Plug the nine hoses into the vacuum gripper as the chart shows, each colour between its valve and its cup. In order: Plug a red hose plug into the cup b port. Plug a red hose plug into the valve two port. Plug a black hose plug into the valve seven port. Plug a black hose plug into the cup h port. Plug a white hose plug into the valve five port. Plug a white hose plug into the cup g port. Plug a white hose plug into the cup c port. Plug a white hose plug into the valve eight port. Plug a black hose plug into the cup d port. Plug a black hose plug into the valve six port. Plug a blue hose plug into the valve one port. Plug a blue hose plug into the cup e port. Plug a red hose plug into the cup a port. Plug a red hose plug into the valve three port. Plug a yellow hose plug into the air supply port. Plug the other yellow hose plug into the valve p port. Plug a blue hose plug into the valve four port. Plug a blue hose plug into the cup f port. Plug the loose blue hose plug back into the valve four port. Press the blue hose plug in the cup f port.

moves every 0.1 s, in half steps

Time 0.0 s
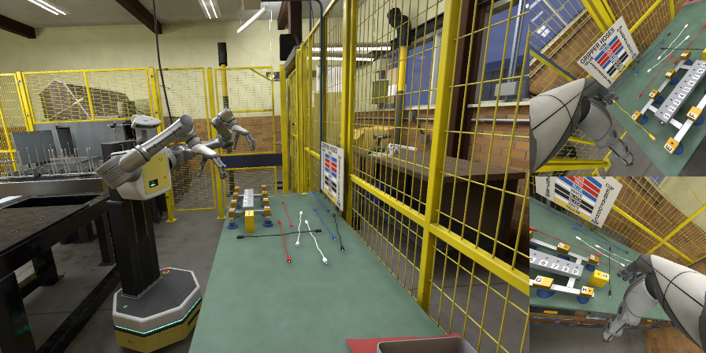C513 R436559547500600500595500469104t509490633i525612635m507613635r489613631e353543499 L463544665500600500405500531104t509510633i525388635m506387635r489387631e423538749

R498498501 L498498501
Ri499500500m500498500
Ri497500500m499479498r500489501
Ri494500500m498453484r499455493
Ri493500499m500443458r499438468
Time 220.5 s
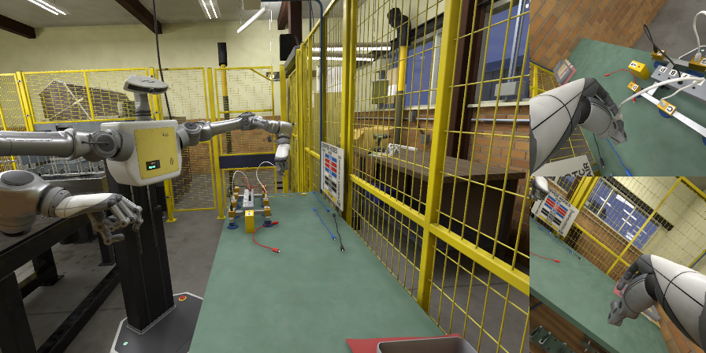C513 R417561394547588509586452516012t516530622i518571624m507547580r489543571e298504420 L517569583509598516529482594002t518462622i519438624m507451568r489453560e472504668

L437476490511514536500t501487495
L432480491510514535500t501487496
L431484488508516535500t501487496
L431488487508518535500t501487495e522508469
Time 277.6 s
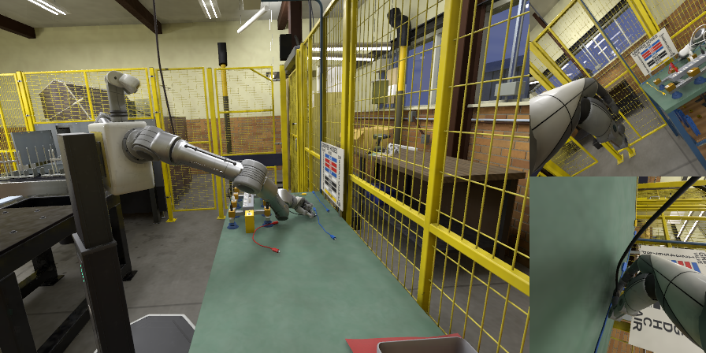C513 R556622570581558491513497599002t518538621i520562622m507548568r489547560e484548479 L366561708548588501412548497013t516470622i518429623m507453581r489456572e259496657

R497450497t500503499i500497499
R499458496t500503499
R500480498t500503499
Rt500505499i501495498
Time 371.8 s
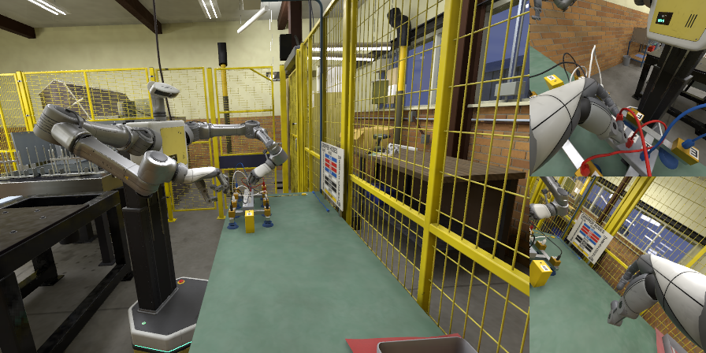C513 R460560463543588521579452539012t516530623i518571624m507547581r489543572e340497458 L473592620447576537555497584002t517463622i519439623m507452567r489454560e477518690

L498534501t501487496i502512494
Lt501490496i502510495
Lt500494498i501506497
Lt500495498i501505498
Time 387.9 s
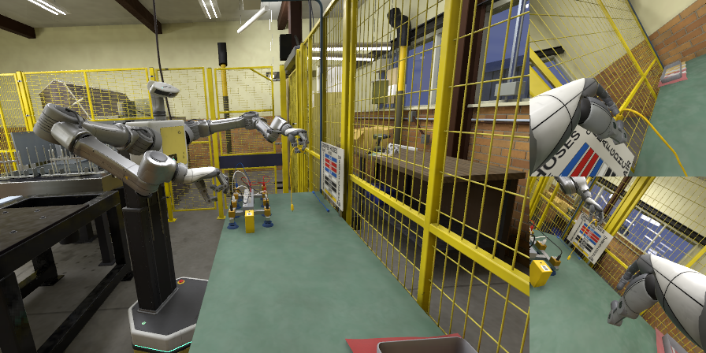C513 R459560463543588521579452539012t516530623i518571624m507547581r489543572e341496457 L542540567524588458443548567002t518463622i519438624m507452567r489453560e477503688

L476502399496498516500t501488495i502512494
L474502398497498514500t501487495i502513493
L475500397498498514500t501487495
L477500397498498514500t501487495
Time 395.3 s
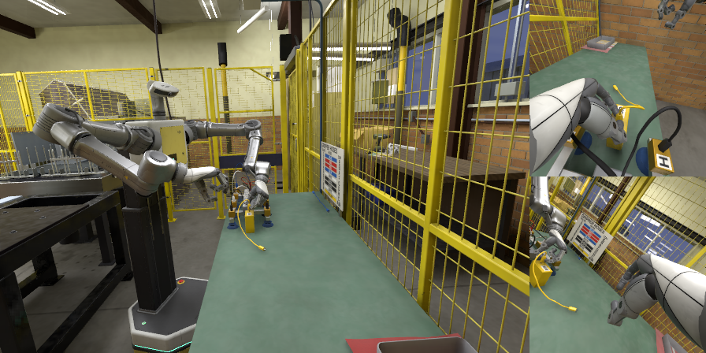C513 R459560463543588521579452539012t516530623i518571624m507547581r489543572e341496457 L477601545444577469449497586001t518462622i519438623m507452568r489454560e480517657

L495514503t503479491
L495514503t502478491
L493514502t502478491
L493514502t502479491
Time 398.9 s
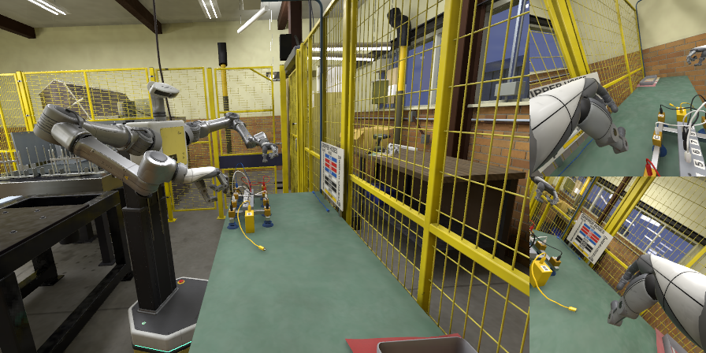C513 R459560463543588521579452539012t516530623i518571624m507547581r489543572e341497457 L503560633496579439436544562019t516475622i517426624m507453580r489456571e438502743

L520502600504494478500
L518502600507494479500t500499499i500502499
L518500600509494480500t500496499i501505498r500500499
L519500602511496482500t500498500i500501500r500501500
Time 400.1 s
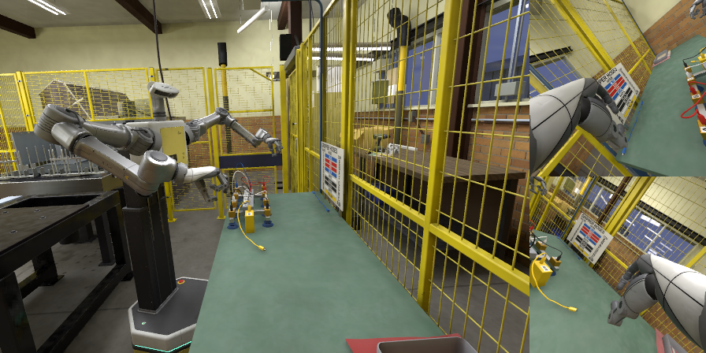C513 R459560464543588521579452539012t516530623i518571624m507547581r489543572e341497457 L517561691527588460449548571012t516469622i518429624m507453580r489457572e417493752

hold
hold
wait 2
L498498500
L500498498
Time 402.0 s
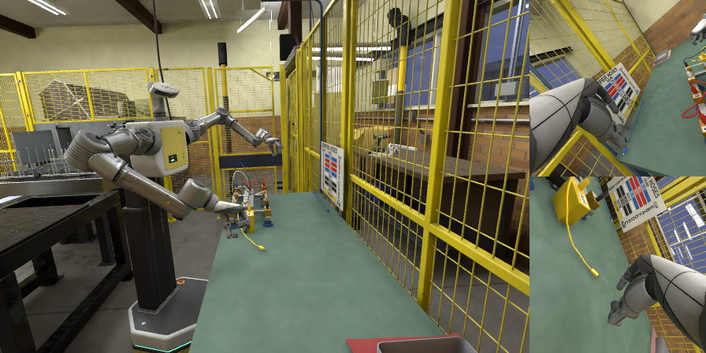C513 R475603475537588469580488559012t516530623i518571624m507547581r489543572e361517454 L518561691527588460449548571012t516469622i518429624m507453580r489457572e417494752

R552558577441490481500e585566514
R550532579448490476500e584560519
R540514576457492475500e569554520
R531496566469492476500e553538518
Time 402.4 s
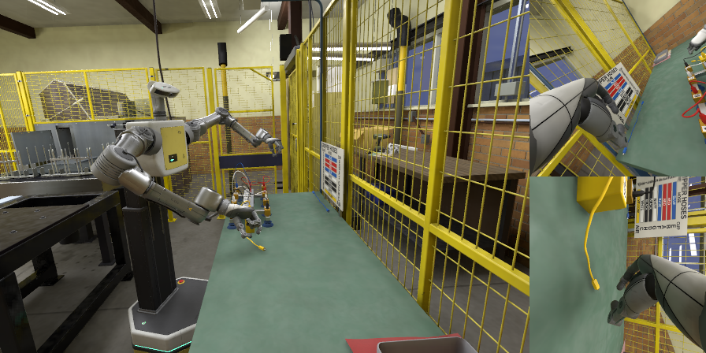C513 R485608490552565445575497566012t516530623i518571624m507547581r489543572e377530458 L518561691527588460449548571012t516469622i518429624m507453580r489457572e418493752

R518494550480494482500e538526514
R510496527488496489500e524518510
R501498511
hold
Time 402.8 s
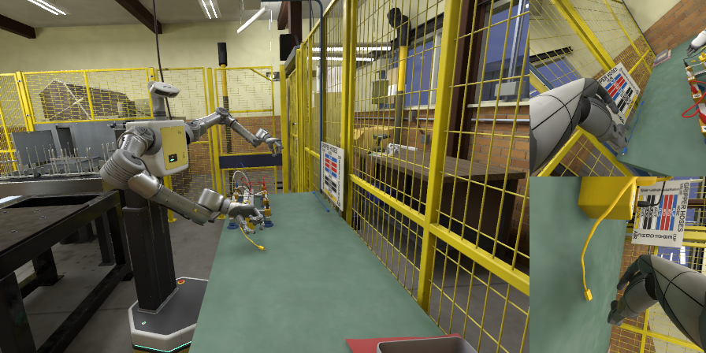C513 R487607495558557442573497568012t516530623i518571624m507547581r489543572e382533460 L518561691527588460449548571012t516469622i518429624m507453580r489457572e417493752

hold
R499498498
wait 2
R499498496
hold
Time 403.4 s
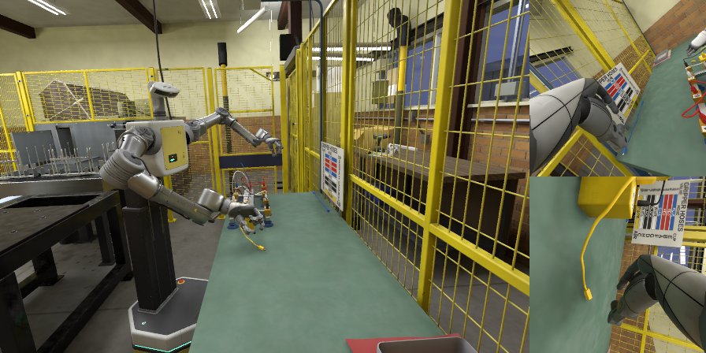C513 R488607495557557442573497568012t516530623i518571624m507547581r489543572e382533460 L518561691527588460449548571012t516469622i518429624m507453580r489457572e418493752

hold
hold
R502520492500502500500
R508542485
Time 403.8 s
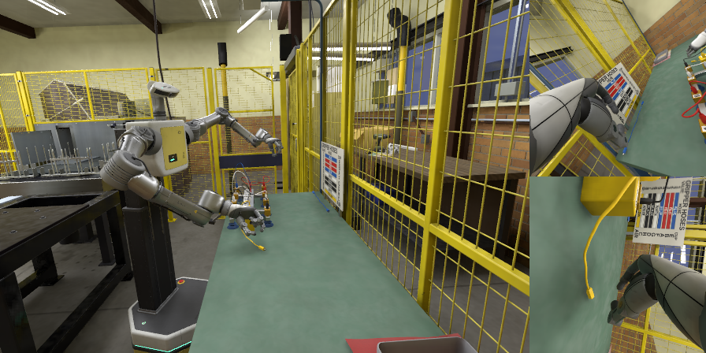C513 R488610494557557441573497568012t516530623i518571624m507547581r489543572e382534460 L518561691527588460449548571012t516469622i518429624m507453580r489457572e418493752

R510556484500502500500
R510558484500504500500
R505554489e513542516
R501542494e509532513
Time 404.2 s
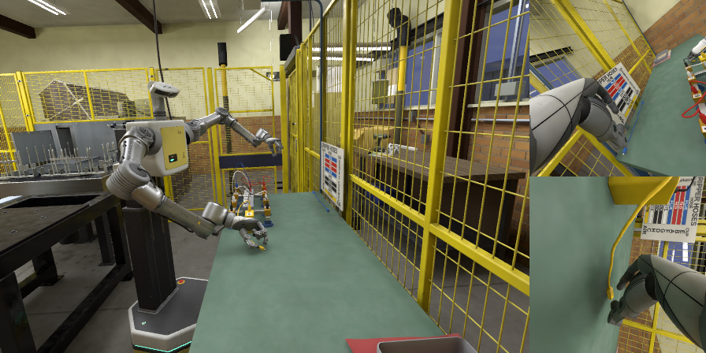C513 R490621491556557440575497566012t516530623i518571624m507547581r489543572e384543463 L518561691527588460449548571012t516469622i518429624m507453580r489457572e418493752

R498532500e506524510
R498520500e506518508
R498510500e507512506
Re503508503
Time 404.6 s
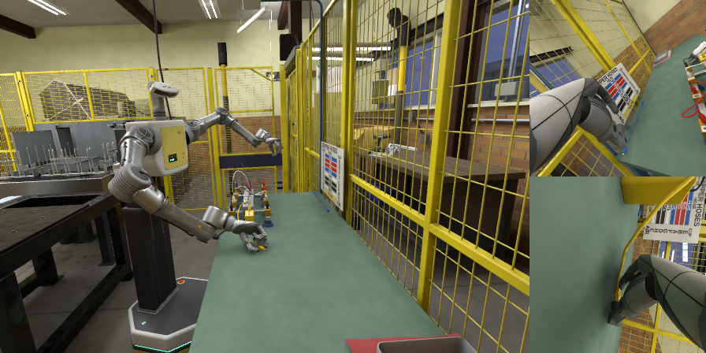C513 R491625491556557440575497566013t516530622i518571624m507547581r489543572e385546464 L518561691527588460449548571012t516469622i518429624m507453580r489457572e418493752

Rt500504500i500496500
Rt501505500i501495500
Ri501494500
Rt501505500i501494500
Rt501505500i501493499
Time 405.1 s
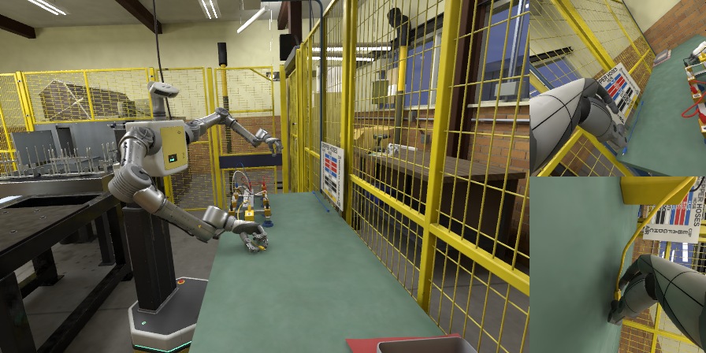C513 R491625491556557440575497567010t517532623i518568625m507547581r489543572e385546464 L518561691527588460449548571012t516469622i518429624m507453580r489457572e418493751

R497510497t501506500i501493499
Ri501493499
Rt501506500i501493499
R497506497t501506500i501493499
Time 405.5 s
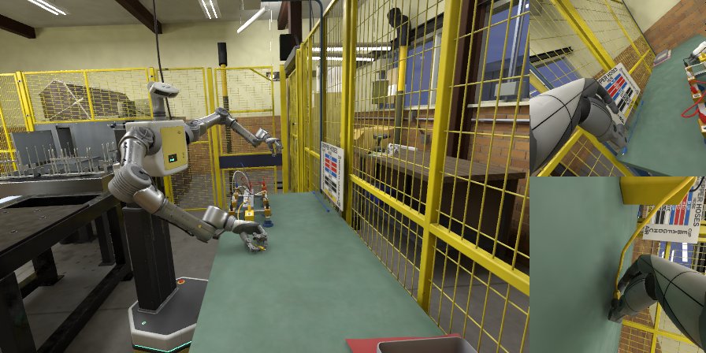C513 R491624491556557440575497567005t517535623i518565625m507547581r489543572e385546464 L518561691527588460449548571012t516469622i518429624m507453580r489457572e418493751

R497498497t501506500i501493499
R497486497t500504498i501495497m500500499r500500499
R499472498t501509496i502491494m500500497r500500497
R498456500t501513494i502487492m500500496
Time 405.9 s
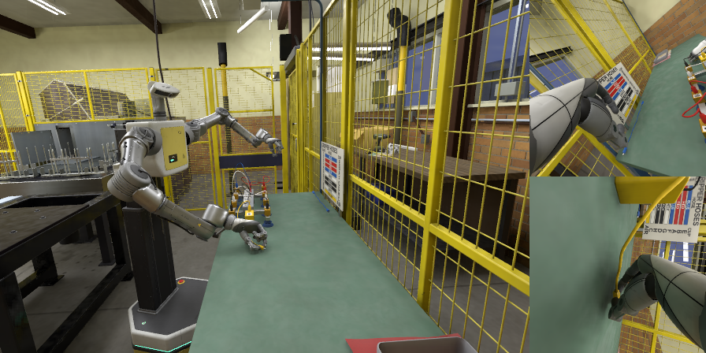C513 R491622491556558440575497567002t517537622i519562624m507547579r489543571e384544463 L518561691527588460449548571012t516469622i518429624m507453580r489457572e418493752

R496448501t500508497i501492496r500500497
R496458501t500506498i501494497m500500497r500500497e500468492
R498478501t500506498m500500497r500500497e505482497
Rt500506498m500500497r500500497
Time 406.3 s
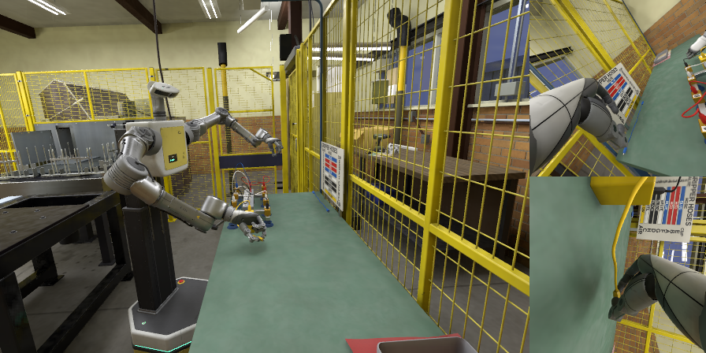C513 R490614491556557440575497566002t517537622i519562624m507547575r489543567e384538461 L518561691527588460449548571012t516469622i518429624m507453580r489457572e417493752

Rt500507498m500500497r500501497
hold
R498498500t500507498m500500497r500501497
R498496501
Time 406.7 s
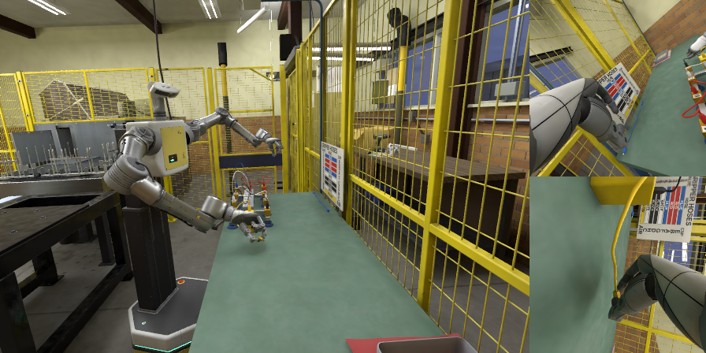C513 R491614491556557440575497566002t517537622i519562624m507547571r489544563e384538461 L518561691527588460449548571012t516469622i518429624m507453580r489457572e417493752

R496480507508504502500t500507498i501494498m500501497r500501498
R496458517517508504500
R494438525527510507500
R493428529531512510500t500506498m500501499r500501499
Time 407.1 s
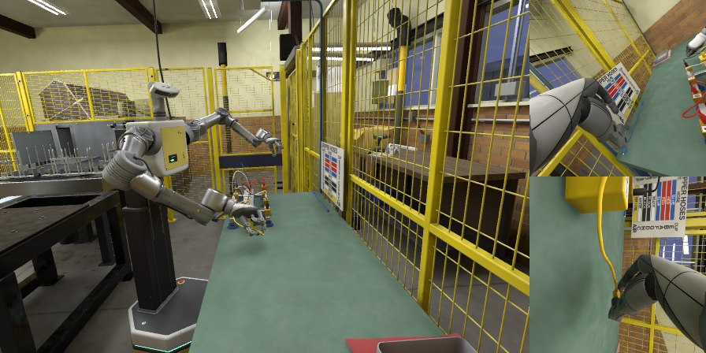C513 R490607494551565445578492562002t517537622i519563624m507548568r489545561e383533460 L518561691527588460449548571012t516469622i518429624m507453580r489457572e417493752

R492424531532512512500t500507498i501493497e506432493
R492422531534512513500t500507498
R494422531534512513500t500507498
R494426533533510515500t500506498
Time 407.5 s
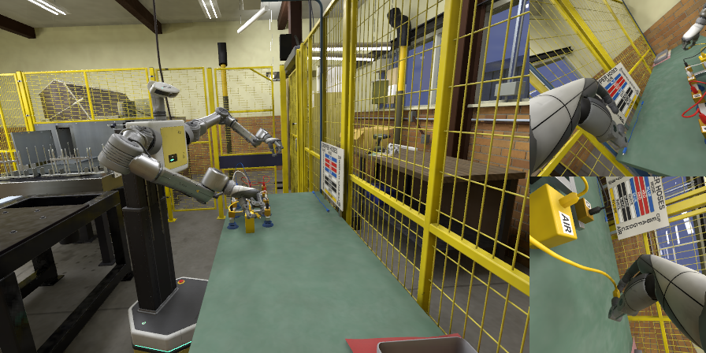C513 R488592502540581458584485553003t517537622i519562624m507549568r489546560e383519459 L518561691527588460449548571012t516469622i518429624m507453580r489457572e418493752

R491430537533508515500t500507498
R490436541533508515500
R489442545535508517500t500507498
R488448547535508517500e512448509
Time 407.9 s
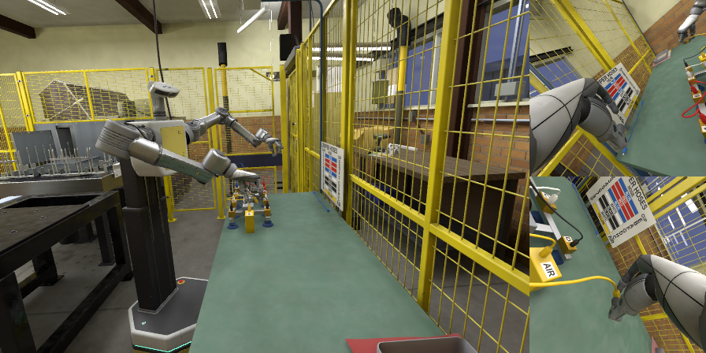C513 R487580510530592475588483545003t517537622i519562624m507549568r489546560e383508459 L518561691527588460449548571012t516469622i518429624m507453580r489457572e417493752

R487458550532508519500
R486464554532506519500t500507498
R485472558532506519500t500507498
R486478563532504519500t500507498
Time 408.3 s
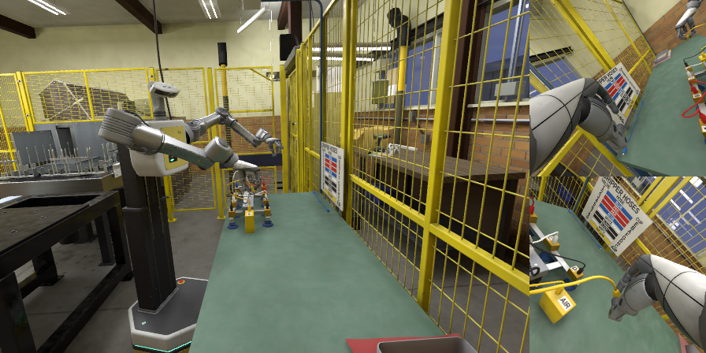C513 R484572522517599497592485536003t517537622i519562624m507549568r489546560e386500461 L518561691527588460449548571012t516469622i518429624m507453580r489457572e418493752

R485486566532504521500t500507498
R485492568531502522500t500507498
R484500570531502522500t500507498
R485506575531502522500t501508497i502492496
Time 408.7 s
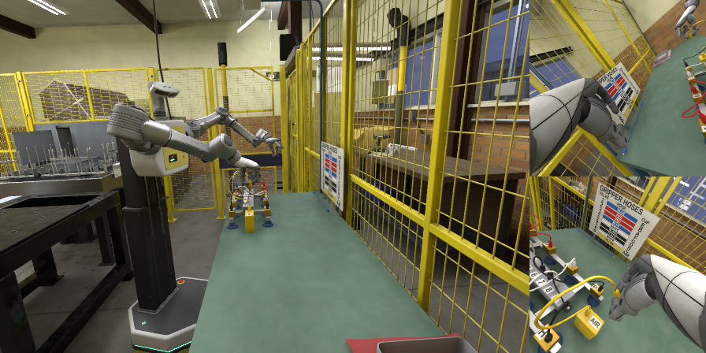C513 R480570539500598522595493531003t517537622i519562624m507549568r489546560e391498463 L518561691527588460449548571012t516469622i518429624m507453580r489457572e417493752

R484514579529502522500t500507498i501494497e545510518
R484524580529500522500t500506498e550516521
R486542579526500521500
R491560576522500518500t501508497i502492496
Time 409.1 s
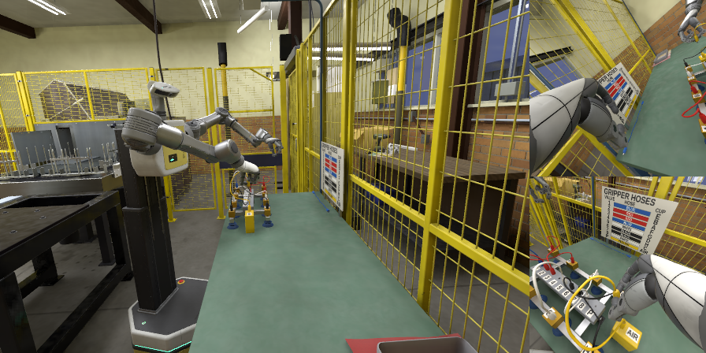C513 R477575556484590541595503530003t517537622i519562624m507549568r489546560e401502467 L518561691527588460449548571012t516469622i518429624m507453580r489457572e418493752

R493576566517500513500t500507498i501494497
R497582551512500509500t500508498i501492497
R497574528t501509497i501491496
R497560512502500500500t501511496i502490495
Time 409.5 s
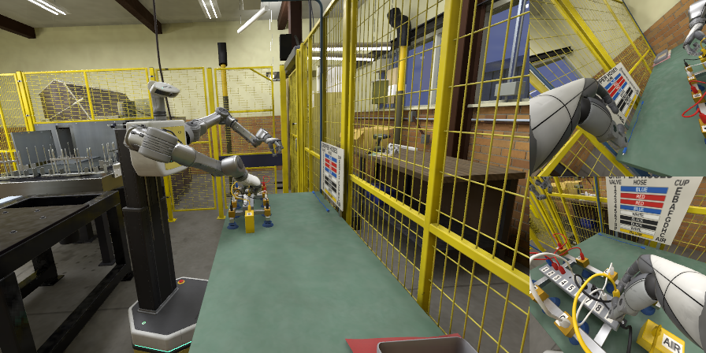C513 R476591568477584549595508531002t517537622i519562624m507549568r489546560e409518471 L518561691527588460449548571012t516469622i518429624m507453580r489457572e417493752

R495534503t501509497i502491496
Rt500507498i501492497
Rt500506498i501494497
Rt500506498
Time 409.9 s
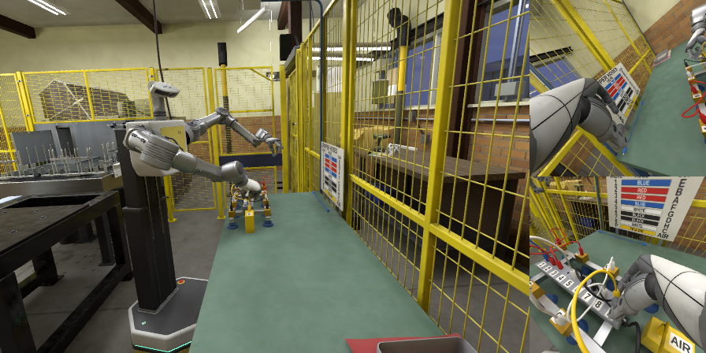C513 R476596568477584549595508531002t517537622i519563624m507549568r489546560e409523471 L518561691527588460449548571012t516469622i518429624m507453580r489457572e417493752

R499500498t500506498
R496500491503506497500
R496498484506512493500
R495498478508514494500t500507498i501493497
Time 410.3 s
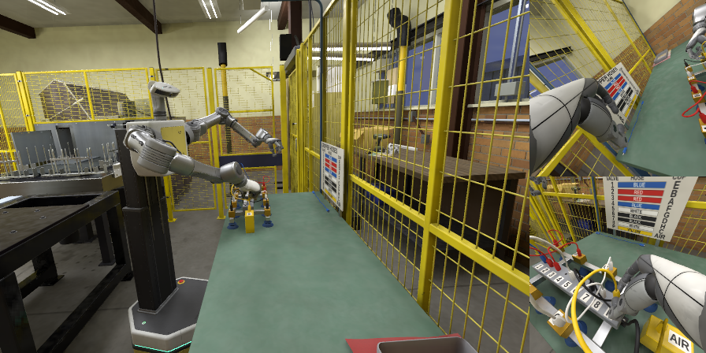C513 R476596567481584551596505527002t517537622i519563624m507549568r489546560e406526469 L518561691527588460449548571012t516469622i518429624m507453580r489457572e417493752

R495500478508516494500t500507498
R496500483508516492500t500506498
R496500483508516492500t501507497i502492496
R497500481508516494500t501509497i502490495
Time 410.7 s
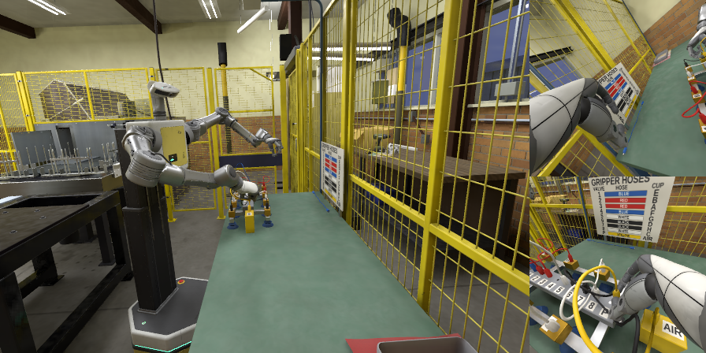C513 R476596564491581557599499516002t517537622i519563624m507549568r489546560e397536466 L518561691527588460449548571012t516469622i518429624m507453580r489457572e417493752

R497502481506514493500t501510497i502489495
R497500489503510495500t501512496i502488494
Rt501513495i502487493
Rt501512496i502488494
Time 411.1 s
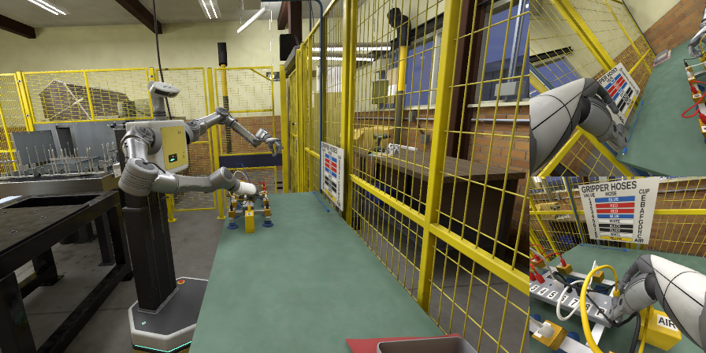C513 R476596561498580560600496509002t518537622i519562624m507549568r489546560e392542465 L518561691527588460449548571012t516469622i518429624m507453580r489457572e418493752

R498500500t501507498i502492497
Rt500506498i501494497
Rt500506498
Ri501493497
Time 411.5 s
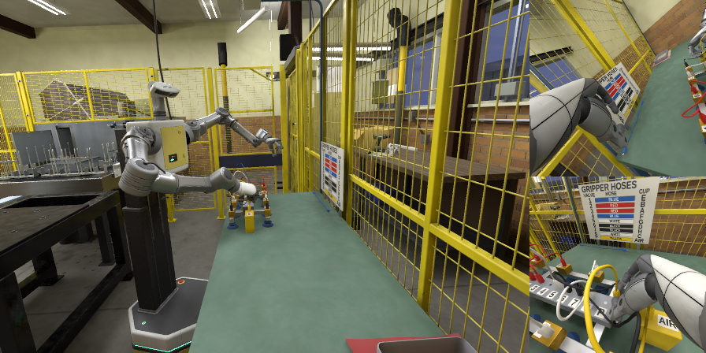C513 R476596561498580560600496509002t517537622i519562624m507549568r489546560e392542465 L518561691527588460449548571012t516469622i518429624m507453580r489457572e418493752

R496498499t500506498
R496500499
hold
hold
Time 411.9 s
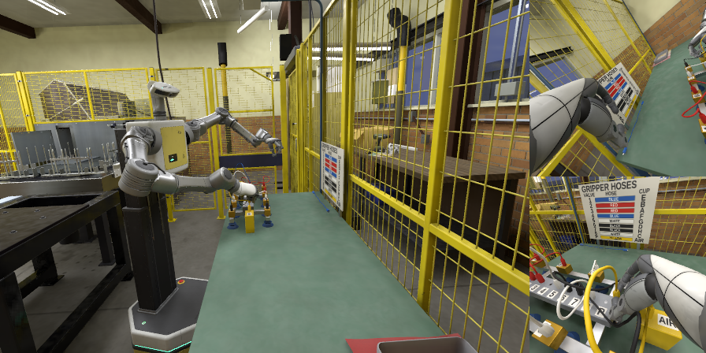C513 R476596561498580560600496509002t517537622i519562624m507549568r489546560e391542465 L518561691527588460449548571012t516469622i518429624m507453580r489457572e418493752

hold
hold
R498502500496498499500
R497506503492498498500
R498508510492500500500
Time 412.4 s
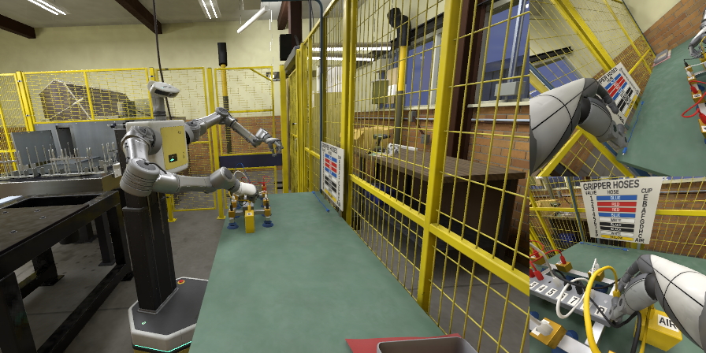C513 R476597562498582557599496510002t517537622i519562624m507549568r489546560e392542466 L518561691527588460449548571012t516469622i518429624m507453580r489457572e418493752

R496506517e516506508
R497502520
R496498522
R497496520
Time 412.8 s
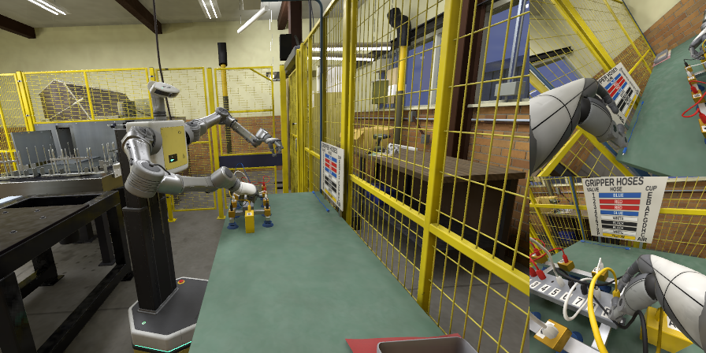C513 R476598566498583556599496510002t517537622i519562624m507549568r489546560e395544467 L518561691527588460449548571012t516469622i518429624m507453580r489457572e417493752

R496498517
R497498512
hold
hold
hold
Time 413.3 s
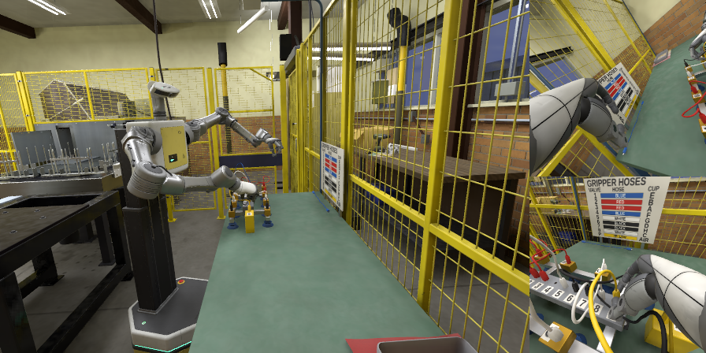C513 R476598568498583556599496510002t517537622i519562624m507549568r489546560e396545468 L518561691527588460449548571012t516469622i518429624m507453580r489457572e417493752

R497506497501508504500
R497512497502516509500
R498514500502512509500
R498510500
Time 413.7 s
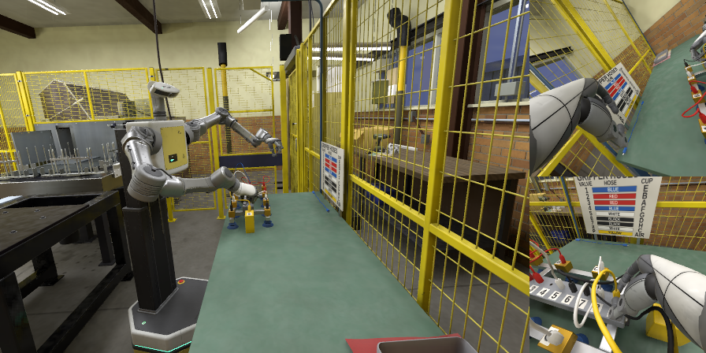C513 R476600568498582557600501502002t517537622i519562624m507549568r489546560e396548469 L518561691527588460449548571012t516469622i518429624m507453580r489457572e417493752

R498508500
R496508499t500507498
Rt500508498i501491496
Rt501510497i502490495
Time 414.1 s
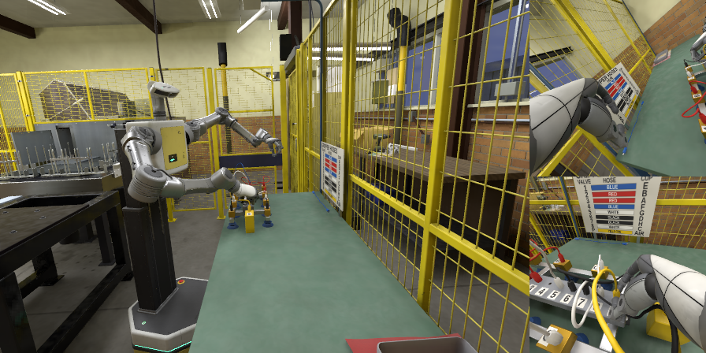C513 R476601568498582557600501502002t517537622i519562624m507549568r489546560e396549470 L518561691527588460449548571012t516469622i518429624m507453580r489457572e418493752

R498504500t501511497i502489495
Rt501512496i502488494
Rt501514495i502487493
Rt501514496
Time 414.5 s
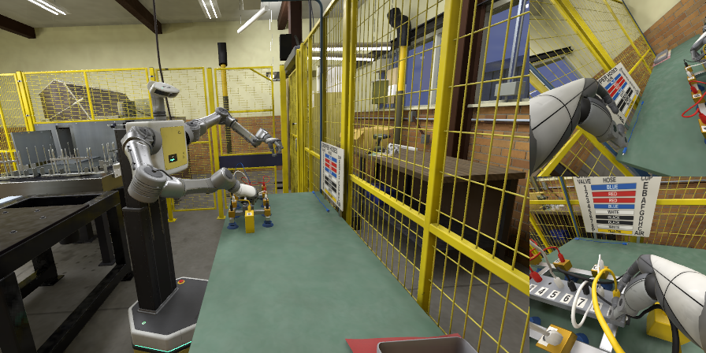C513 R476601568498582557600501502002t518537622i519562623m507549568r489546560e396549470 L518561691527588460449548571012t516469622i518429624m507453580r489457572e418493752

Rt501516494i503485492
R498506500t502521492i504480489
R498508500t502522491i504480488
R498512500t502522491
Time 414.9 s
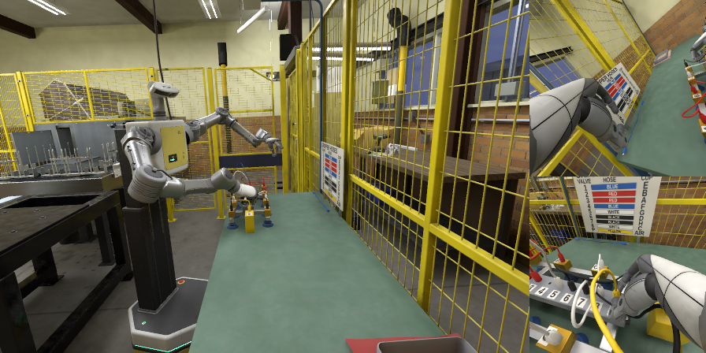C513 R476601568498582557600501502002t518537622i519561623m507549568r489546560e396549470 L518561691527588460449548571012t516469622i518429624m507453580r489457572e418493752

R498516500t502522491
R499518498t502522492
R498516500t502522492
R498512500t502522491i503480488
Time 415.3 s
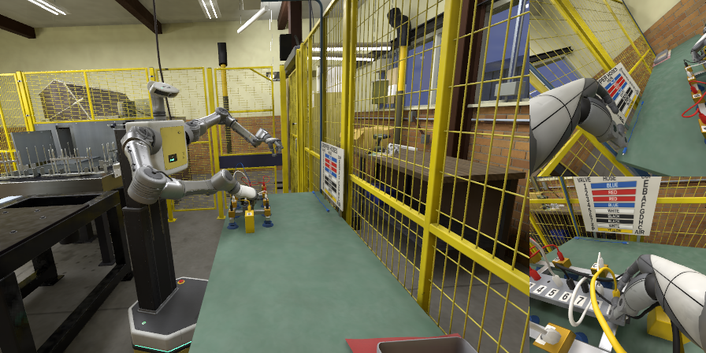C513 R476603568498582557600501502002t518537621i520561623m507549568r489546560e396550470 L518561691527588460449548571012t516469622i518429624m507453580r489457572e418493751

Rt502522491
Rt502522492
Rt502522492
Rt502522492i503480489
R498506500t501515495i502486493m500499503r500499502
R498504500t500503499i500499498m500498508r500497506
R498502500t499495501i498509501m500500508r500498507
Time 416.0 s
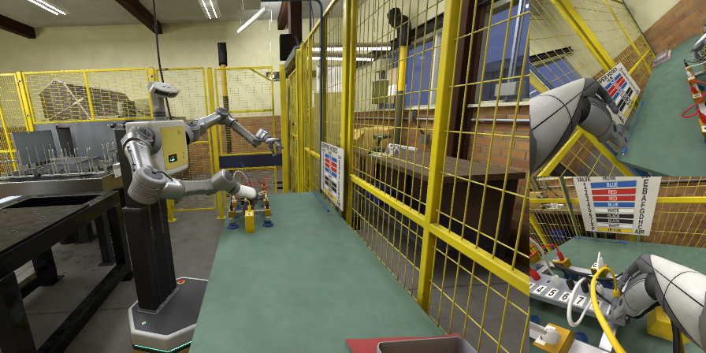C513 R476603568497582557600501502002t517537621i520562622m507547574r489544564e396550470 L518561691527588460449548571012t516469622i518429624m507453580r489457572e418493751

R499498498t499493501i498510501m500500507r500499506
R499484489t499493501i498510501m500500505r500500506
R497468479i498503500
R497460472t500499500i499500500r500500502
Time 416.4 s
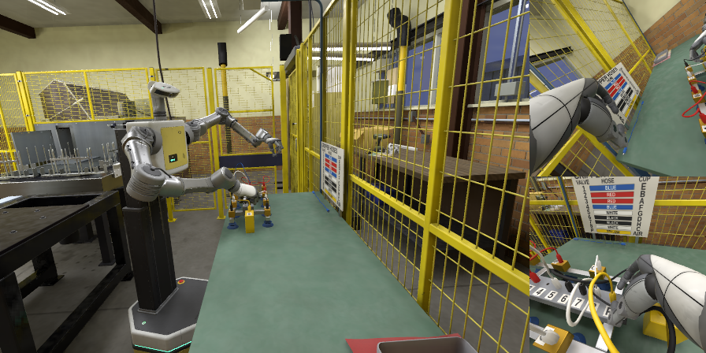C513 R476599566498582557600501502014t516529622i518572623m507547580r489544571e395547469 L518561691527588460449548571012t516469622i518429624m507453580r489457572e417493752

R497462472t500498500i500501500
R500466477t499495500i499505500e498456485
R499470479t499491500i499509500
R499472481t498490502i499510502
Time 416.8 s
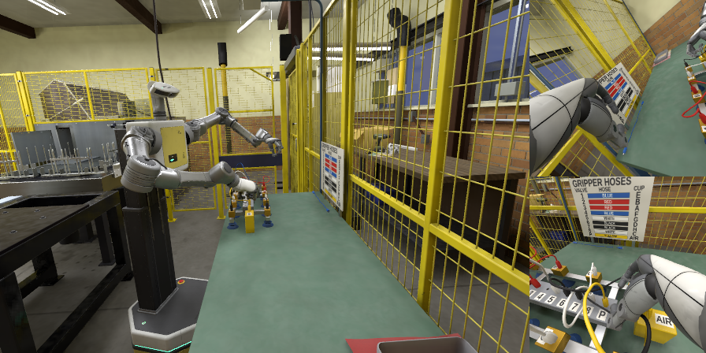C513 R476592561498582557600501502024t515523622i517579624m507547580r489544571e394539465 L518561691527588460449548571012t516469622i518429624m507453580r489457572e417493752

R497476481t498489505i499510505
R499474481t497486508i500507506
R499472481t497487508i500507507
R497468479t498494505i500504505
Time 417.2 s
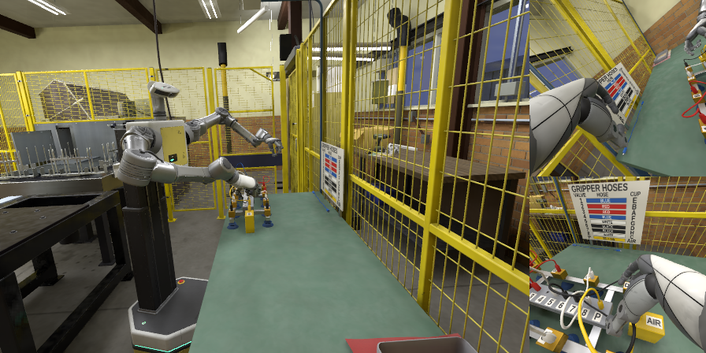C513 R476587557498582557600501502046t512507632i516591632m507547580r489544571e392533463 L518561691527588460449548571012t516469622i518429624m507453580r489457572e417493752

R496464474t500500502i500504503
R498458468t500501501i500502502
R499448465t500501500
R499432463
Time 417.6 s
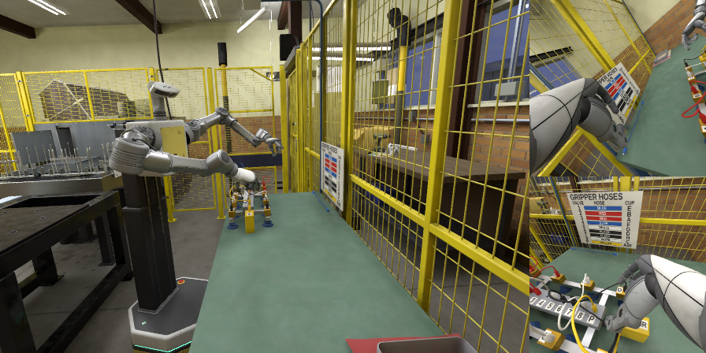C513 R477577551498582557600501502046t512508633i516594635m507547580r489544571e389523461 L518561691527588460449548571012t516469622i518429624m507453580r489457572e417493752

R498418467t501502497i500498498e482416491
R497410479t501505494i500495494e486416497
R497414489t502508491i500493491e491430502
R497444497500500500500t502509492i500491491e497458503
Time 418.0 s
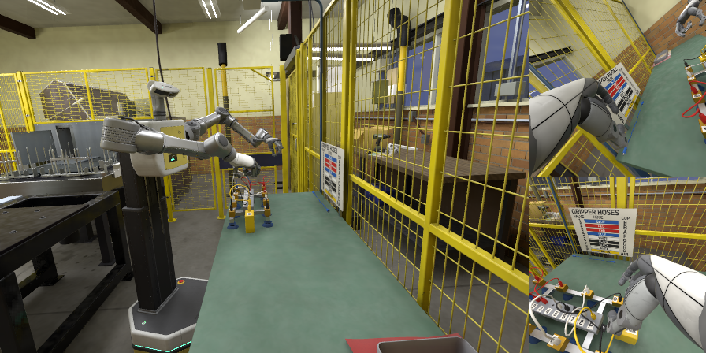C513 R477560547498582557600501502034t514516625i516586627m507547580r489544571e385507459 L518561691527588460449548571012t516469622i518429624m507453580r489457572e418493752

Rt502510495i501491495
Rt502509498i501491498
Ri501493500
Ri501495500
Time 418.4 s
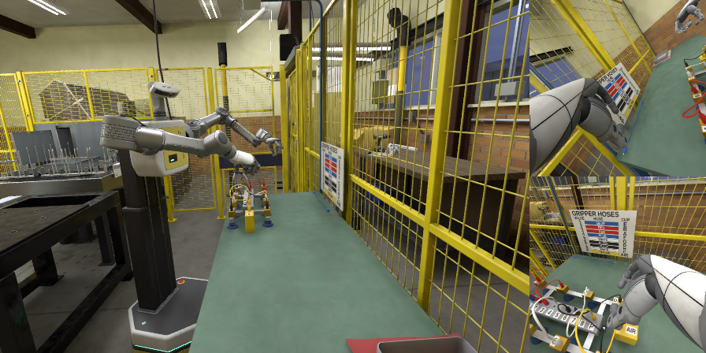C513 R477559547498582557600501502019t516525622i517575624m507547580r489544571e385505460 L518561691527588460449548571012t516469622i518429624m507453580r489457572e417493752

Rt500503500i500495500
Rt501504500
R502498492501500496500t501504500i500498500
R513494466501502490500i501496499
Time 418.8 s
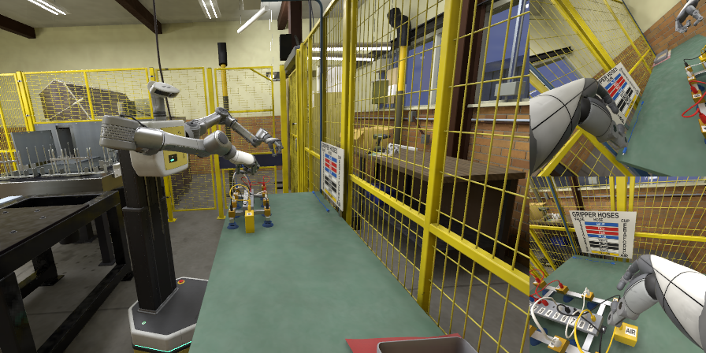C513 R477559546499582557600499502013t516530622i518571624m507547580r489544571e384505459 L518561691527588460449548571012t516469622i518429624m507453580r489457572e417493752

R527492426500504477500t500500501i500499500
R534490383497506464500t500501500i500501500e444506486
R528490342491504454500e420502482
R507492312482500450500i500501500e407498484
